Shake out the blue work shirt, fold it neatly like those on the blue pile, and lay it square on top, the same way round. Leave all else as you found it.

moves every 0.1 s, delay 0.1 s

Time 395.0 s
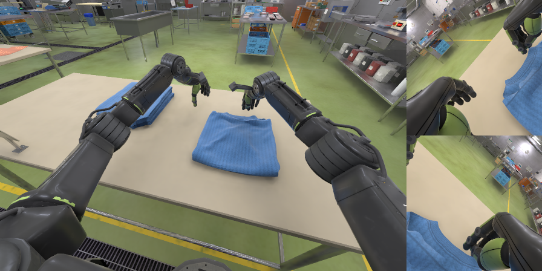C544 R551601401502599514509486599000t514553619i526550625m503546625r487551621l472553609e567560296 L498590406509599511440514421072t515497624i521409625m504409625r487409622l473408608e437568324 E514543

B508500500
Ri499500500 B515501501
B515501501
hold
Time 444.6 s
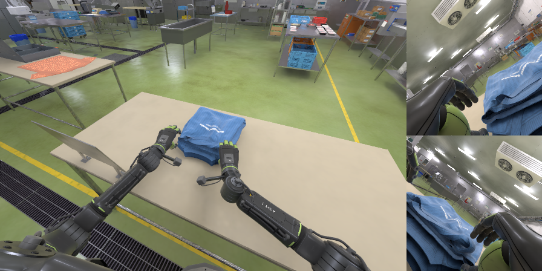C543 R522633360503575566504434575046t515516624i521577625m504578625r487578621l472580609e578617260 L468633385519575564479566428047t515484624i521422625m504422625r488422621l472420609e409618276 E514543

R499484497496500500500 L501484497496500501500
R500481498496500500500 L501481497496500501500
R500480498497500500500 L501479497497500501500
R500482498497500501500 L502482498498500501500
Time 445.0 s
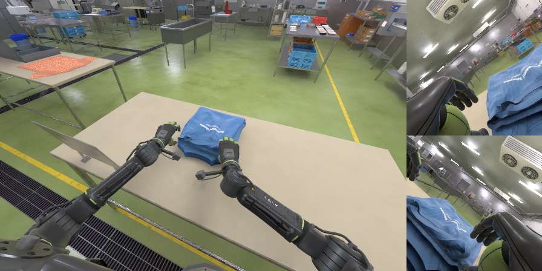C543 R521627360503579561504439579046t515516624i521577625m504578625r487578621l472580609e579615263 L468627384518579559478561424047t515484624i521422625m504422625r488421621l472420609e404612280 E514543

R500487499e502493508 L502487499498500501500
R500492500499500500500 L501492499
R501497499
hold
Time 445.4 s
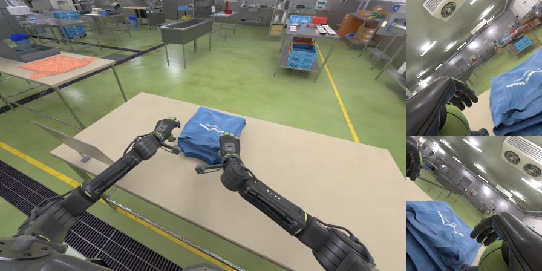C543 R521622360503581559504441581046t515516624i521577625m504578625r487578621l472580609e580613266 L468622384517581557477559422047t515484624i521422625m504422625r488421621l472420609e402609283 E514543

hold
R501498503499499500500t500501500r500499500l500499500
R501497508498497500500t501507500i500497500m500498500r500496500l500496500
R501496514496496500500t500504500i500496500m500496500
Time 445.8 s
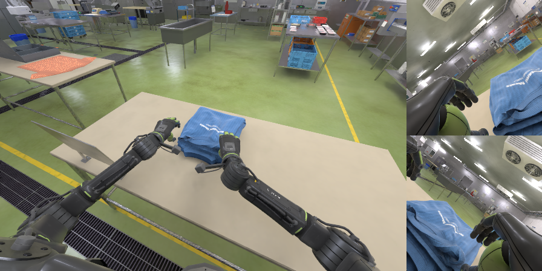C543 R521622360502581558503442581046t515516624i521577625m504578625r487578621l472580609e580612266 L468622384517581557477559423047t515484624i521422625m504422625r488421621l472420609e402609284 E514543

R501497517495496500500t501508499i500496500m500497500r500495500l500495500
R501496518495495499500t500502500i500496500m500496500r500496500l500496500
R502497518494495499500t500504500i500498500m500499500r500495500l500495500
R502497518494495500500t501513497i500493499m500496499r500496500l500496500
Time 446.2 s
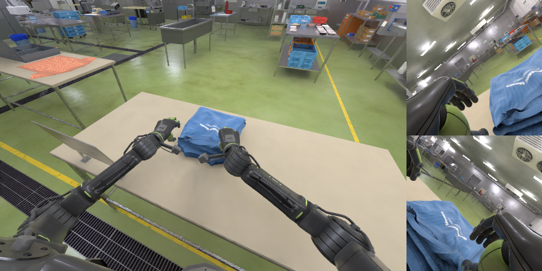C543 R521621367499585552497448585035t516523624i521573625m504574625r487573622l472574609e580607271 L468622384517581557477559422047t515484624i521422625m504422625r488421621l472420609e402609283 E514543

R501497517494495500500t500503500i500496500m500495500r500495500l500495500
R501497516494495500500t499502500i500496500r500496500l500496500
R501498516495495500500t499498502i500497501m500496501r500495500l500495500
R502498517495495499500t499501501i500496500m500495500r500496500l500496500
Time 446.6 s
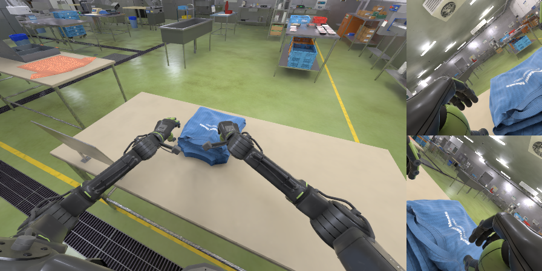C543 R521621375496590543491456589024t516529624i521567625m504569625r487567622l472569609e579600278 L468622384517581557477559423047t515484624i521422625m504422625r488421621l472420609e402609283 E514543

R502498517494495499500t500503500i500495500m500495500r500495500l500495500e495480515
R501499517494495499500t500505500i500495500m500495500e493479515
R502502518494495499500t500505500i500495500m500495500r500495500l500496500e490480514
R502505518495495499500t500504500i500496500m500495500r500497500
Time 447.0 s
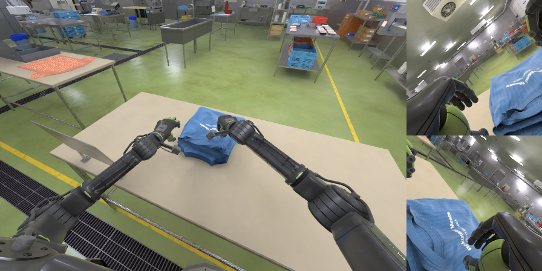C543 R522621383494594535483465592017t515531624i521562625m504563625r487561622l472563609e577592284 L468622384517581557477559422047t515484624i521422625m504422625r488421621l472420609e402609283 E514543

R502507518495495499500t500506498i500496499m500498499r500496500l500496500
R501508516494495499500t501516494i500491497m500496498
R501509513494496499500t500503500i500496500m500495500r500495500l500495500e478482512
R501511508496496499500m500497501r500495500l501495500e482484510
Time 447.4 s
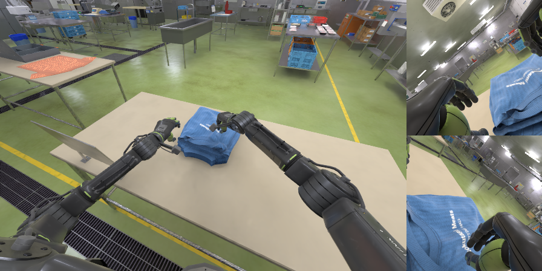C543 R522625391493596525475474593002t515540622i521556624m504559624r487557622l472559609e570584290 L468622384517581557477559423047t515484624i521422625m504422625r488421621l472420609e402609283 E514543

R501512504497497499500t500496503i500498501m500497501r500495500l501495500e485489506
R501515500t500501501i500496500m500495500e488495504
R500517498t500504500e491499502
R500515497t500504499m500499500e493502500
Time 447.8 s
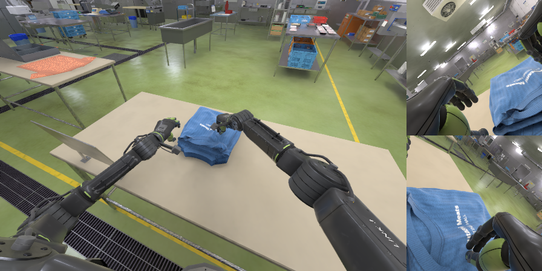C544 R522631394493598520471479593000t515539624i521553625m504554625r487551622l473553609e564579292 L468622384517581557477559422047t515484624i521422625m504422625r488421621l472420609e402609283 E514543

R498511494t501514495i499492497m500497498e498503499
R496507488t503525489i499486494m500494497r500496500l500496500
R494505483t504531484i498482492m501492496
R493503480t505528485
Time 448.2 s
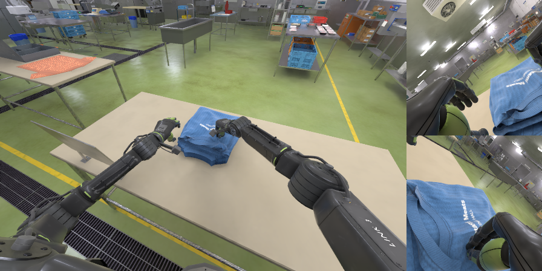C544 R521637392493598520471479593000t514544623i522552625m504551624r487550622l473552609e565581292 L468622384517581557477559422047t515484624i521422625m504422625r488421621l472420609e402609283 E514543

R493502480
R496501487
hold
hold
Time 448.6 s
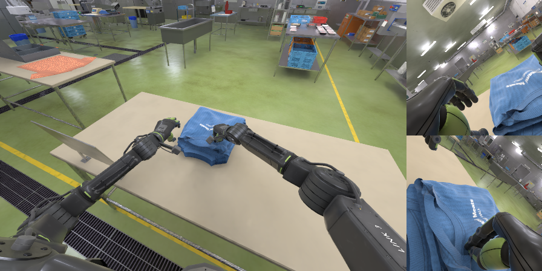C543 R518638385493598520471479593000t514548622i523551626m505550625r487547622l473549609e570584290 L468622384517581557477559423047t515484624i521422625m504422625r488421621l472420609e402609283 E514543

hold
R498500492
R495501484
R495502481
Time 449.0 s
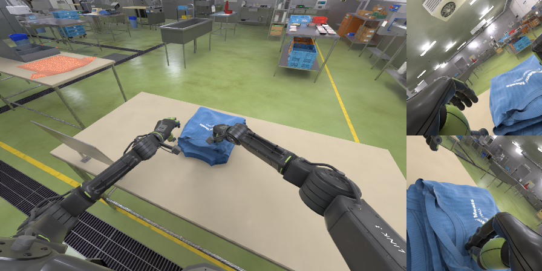C544 R517639384493598520471479593000t515548622i523551626m505550625r487547622l473549609e571584289 L468622384517581557477559422047t515484624i521422625m504422625r488421621l472420609e402609283 E514543

R495502482
R495502482
R494502481
R495503481
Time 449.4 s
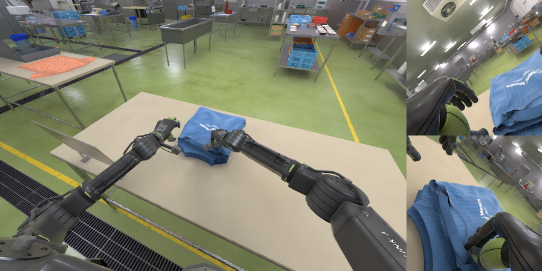C543 R515640377493598520471479593000t515549622i523551626m505550625r487547622l473549609e575588287 L468622384517581557477559423047t515484624i521422625m504422625r488421621l472420609e402609283 E514543

R496502481
R495502481e506503496
R496502481
R498500482
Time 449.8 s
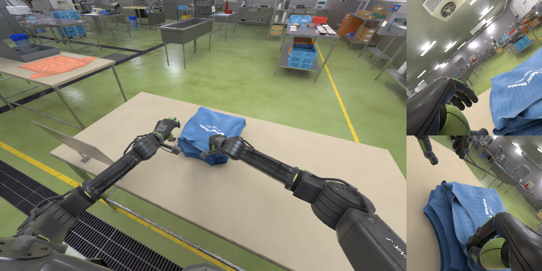C543 R512641369493598520471479593000t515549622i523551626m505550625r487548622l473549609e579590284 L468622384517581557477559423047t515484624i521422625m504422625r488421621l472420609e402609283 E514543

R499497483
R501493483
R503489483
R505488485501500500500
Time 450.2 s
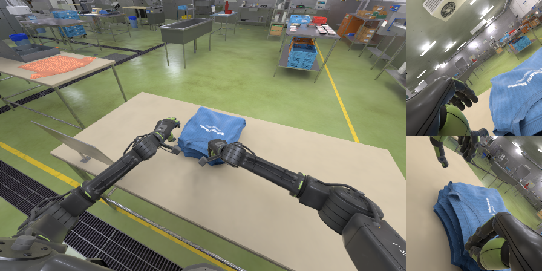C543 R511640361493598520471479593000t514549622i523551626m505550625r487547622l473549609e582592281 L468622384517581557477559423047t515484624i521422625m504422625r488421621l472420609e402609283 E514543

R506488488502501500500
R508489490502503500500
R509488490503504501500
R510488490504504501500
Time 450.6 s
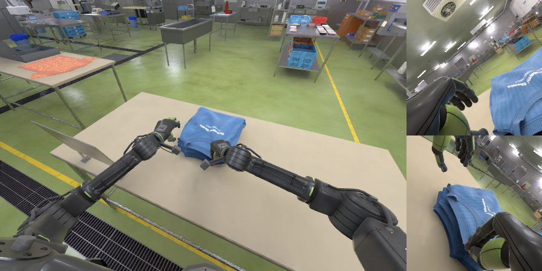C543 R514635356494597523473477593000t514549622i523551626m505550625r487547622l473549609e587592279 L468622384517581557477559423047t515484624i521422625m504422625r488421621l472420609e402609283 E514543

R511488490504504501500t504520490i496484493r500504500l500504500
R511488490503503501500t502512494i497489496m499496499
R512488491503503501500t501504498i497494498m499499500r500503500
R512488491504504501500t500496501i497500500m499501501e511498494
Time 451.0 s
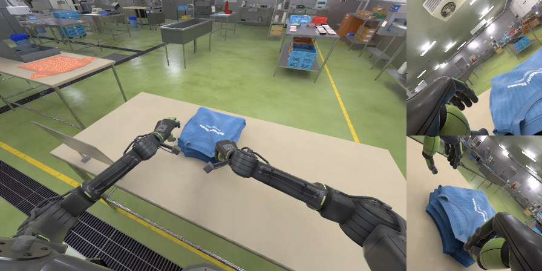C543 R518630352494596528479471593000t515549622i524550625m504550625r487550622l473552609e592594275 L468622384517581557477559423047t515484624i521422625m504422625r488421621l472420609e402609283 E514543

R513488491504504501500t500497500
R514487491504504501500t500498500i500498499
R514487491503504501500
R512489493502503500500i500498500
